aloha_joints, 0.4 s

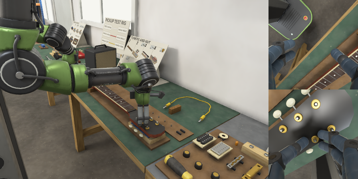R joints 4 -16 101 38 -71 104, 388 -179 74, 3 -2 -100, -45 -90 0, 17, tips 0 -17 145, 12 17 147, -12 16 146. L joints -42 -42 129 -40 -81 -95, 222 187 150, 1 0 -100, 79 62 0, 65, tips 0 42 145, 12 -41 147, -12 -41 147. Torso joints 842. Base. Camera 13 -708 505, 49 77 -42, 85 -53 2
[-0.740, -0.738, 2.249, -0.700, -1.415, -1.654, 0.52, 0.000, 0.042, 0.145, 0.012, -0.041, 0.147, -0.012, -0.041, 0.147, 0.066, -0.280, 1.767, 0.665, -1.232, 1.809, 0.13, 0.000, -0.017, 0.145, 0.012, 0.017, 0.147, -0.012, 0.016, 0.146, 0.842, 0.000, 0.000, 0.000]

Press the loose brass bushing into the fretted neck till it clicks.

[-0.740, -0.738, 2.249, -0.700, -1.415, -1.654, 0.53, 0.000, 0.042, 0.145, 0.012, -0.041, 0.147, -0.012, -0.041, 0.147, 0.086, -0.271, 1.759, 0.680, -1.256, 1.812, 0.06, 0.000, -0.013, 0.145, 0.012, 0.012, 0.147, -0.012, 0.012, 0.146, 0.842, 0.000, 0.000, 0.000]
